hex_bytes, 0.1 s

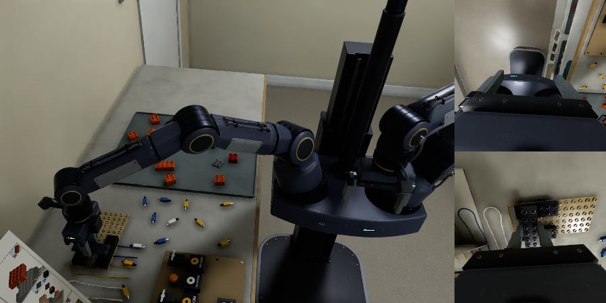R -334 848 614, 0 100 1, 13 -1 99, 31. L 359 642 597, 0 100 0, -99 0 12, 110. Base. Camera 906, 2 64 77, 100 -4 0

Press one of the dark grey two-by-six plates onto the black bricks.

7FA80280E800800800FFF800800800800800800000800800800
